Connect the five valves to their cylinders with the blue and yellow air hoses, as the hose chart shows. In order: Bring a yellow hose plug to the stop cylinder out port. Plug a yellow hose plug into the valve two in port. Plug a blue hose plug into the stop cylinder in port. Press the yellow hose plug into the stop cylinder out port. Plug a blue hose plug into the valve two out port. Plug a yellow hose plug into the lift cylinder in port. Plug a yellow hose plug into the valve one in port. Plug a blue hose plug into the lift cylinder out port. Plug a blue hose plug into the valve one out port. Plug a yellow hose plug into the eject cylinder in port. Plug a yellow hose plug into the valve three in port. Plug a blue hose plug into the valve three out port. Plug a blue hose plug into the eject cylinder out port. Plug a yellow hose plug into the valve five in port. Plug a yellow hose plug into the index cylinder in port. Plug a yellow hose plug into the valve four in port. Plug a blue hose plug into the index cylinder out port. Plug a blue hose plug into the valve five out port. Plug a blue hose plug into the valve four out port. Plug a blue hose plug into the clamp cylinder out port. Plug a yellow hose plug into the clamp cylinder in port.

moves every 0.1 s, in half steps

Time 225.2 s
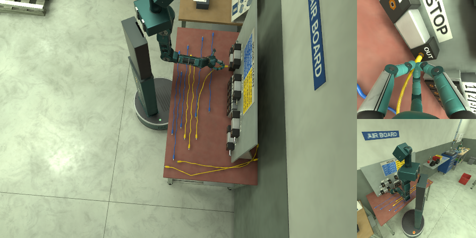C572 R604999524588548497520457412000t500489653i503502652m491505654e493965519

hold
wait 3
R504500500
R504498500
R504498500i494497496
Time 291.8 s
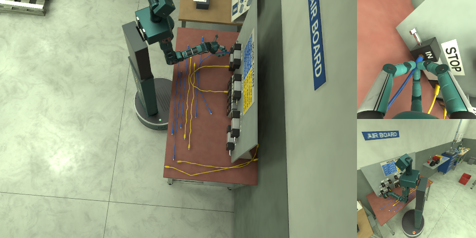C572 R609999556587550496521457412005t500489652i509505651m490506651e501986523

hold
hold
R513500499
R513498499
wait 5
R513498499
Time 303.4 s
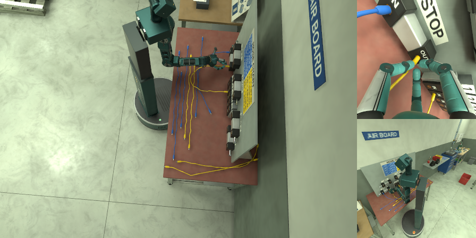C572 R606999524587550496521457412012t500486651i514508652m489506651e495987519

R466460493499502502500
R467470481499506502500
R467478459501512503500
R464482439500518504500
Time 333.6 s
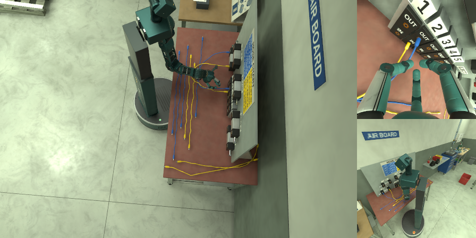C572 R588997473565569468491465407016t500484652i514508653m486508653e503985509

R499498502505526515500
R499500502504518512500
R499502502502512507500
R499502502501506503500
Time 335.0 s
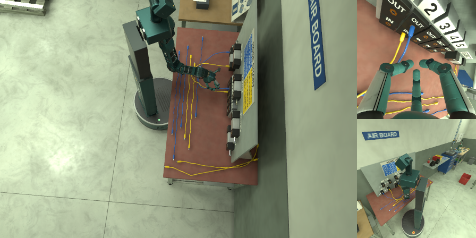C572 R586997467553574460477467409016t500484652i514508653m486508653e506985507

B498500466
B498500461
B498500456
R499500497 B498500451
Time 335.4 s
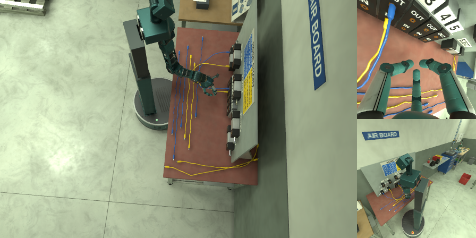C572 R579997455549574454467467412016t500484652i514508653m486508653e504985503

B497500447
B497500443
B497500439
B497500435
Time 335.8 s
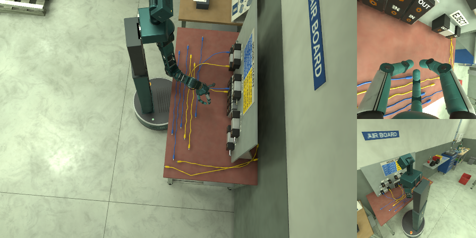C572 R567997437540574447453467418016t500484652i514508653m486508653e501985497

B497500431
B496500428
B496500425
R498498499 B496500422
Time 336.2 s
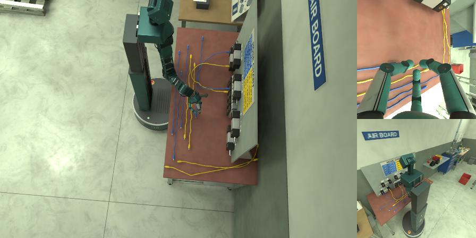C572 R549997418528574439437467430016t500484652i514508653m486508653e496985490

B496500419
R500500500500502500500 B496500417
B496500415
B496500413
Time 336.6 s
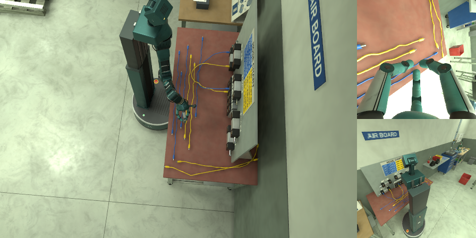C572 R526997403515574435423467445016t500484652i514508653m486508653e489985484

B496500411
B496500411
B495500411
B495500410
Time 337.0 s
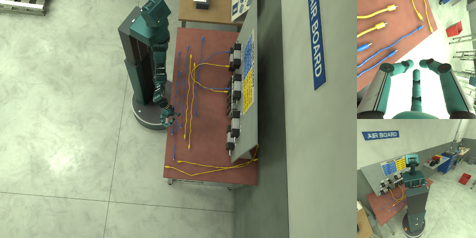C572 R491997391495574433411467469016t500484652i514508653m486508653e480985480

B495500409
B496500410
B496500410
B496500412
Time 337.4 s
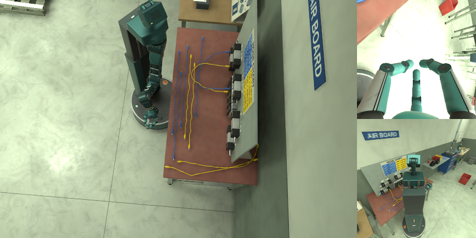C572 R458997390478574437406467493016t500484652i514508653m486508653e470985478

B495500413
B495500415
R499498502 B495500416
B496500419
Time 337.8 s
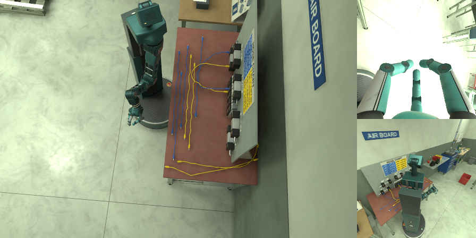C572 R430997395465574443407467514016t500484652i514508653m486508653e461985479

B496500422
B496500426
B496500428
B497500432
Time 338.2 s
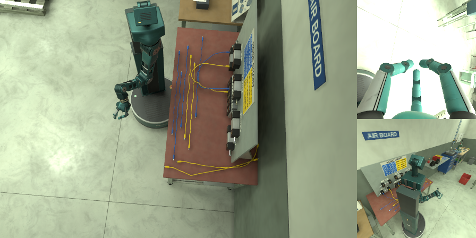C572 R404997407453574452412467535016t500484652i514508653m486508653e452985482

B497500435
B497500440
R503500499 B497500444
B497500449
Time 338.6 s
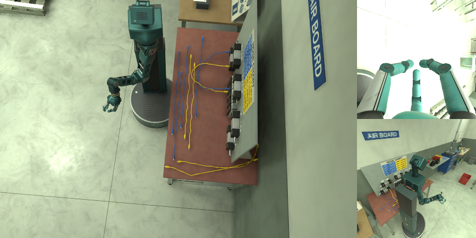C572 R383997422444574463421467552016t500484652i514508653m486508653e446985485

B497500453
B498500458
B498500463
B498500468
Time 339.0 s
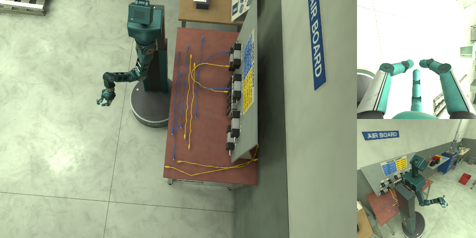C572 R371997434440574470428467561016t500484652i514508653m486508653e443985488

R501500498 B498500473
R501500498500498500500 B499500478
B499500484
B500500489
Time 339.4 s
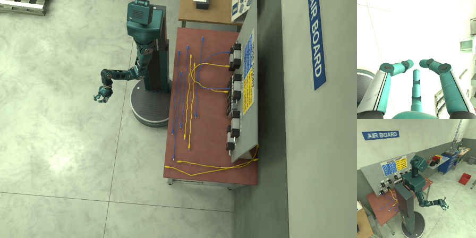C572 R366997441438574474432467565016t500484652i514508653m486508653e441985490

hold
B503500498
B509500500
B520500501
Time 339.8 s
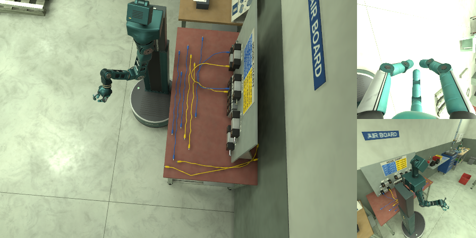C572 R365997441438574475433467566016t500484652i514508653m486508653e440985489

B531500502
B541500502
B549500502
B556500502
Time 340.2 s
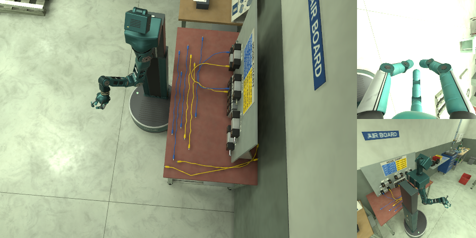C572 R363997425438574475433467566016t500484652i514508653m486508653e438985473

B562500501
B566500501
B569500500
B570500500
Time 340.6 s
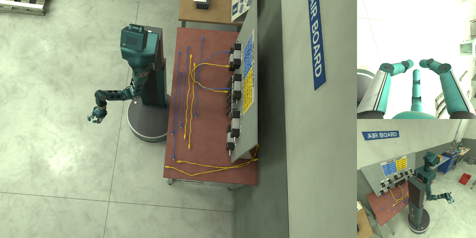C572 R359997397438574475433467566016t500484652i514508653m486508653e434985446

B570500499
B568500499
B565500499
B559500500
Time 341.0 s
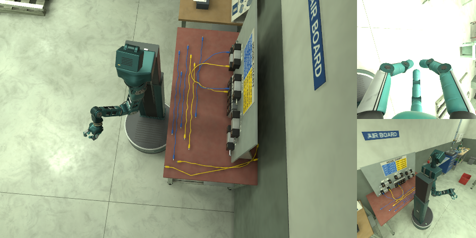C572 R355997369438574475433467566016t500484652i514508653m486508653e430985417

B552500500
B545500500
B535500499
B526500500
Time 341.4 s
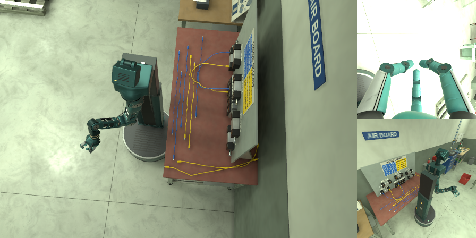C572 R352997349438574475433467566016t500484652i514508653m486508653e427985398

R502498505 B515500500
hold
B501500502
B501500507
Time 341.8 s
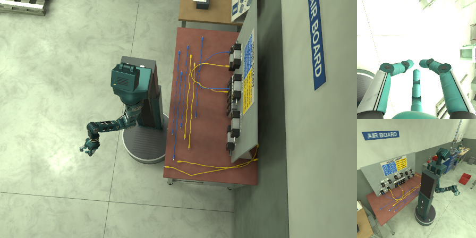C572 R352997345438574475433467566016t500484652i514508653m486508653e427985394

B502500514
B503500520
B504500526
R501500498 B505500532
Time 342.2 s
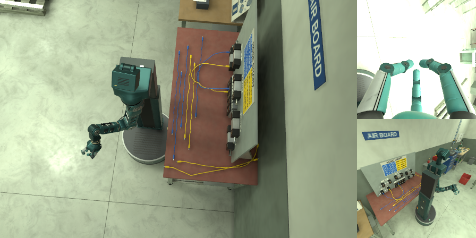C572 R356997339440574471429467562016t500484652i514508653m486508653e429985392

B505500537
B506501543
R501500498 B507501547
B508501552
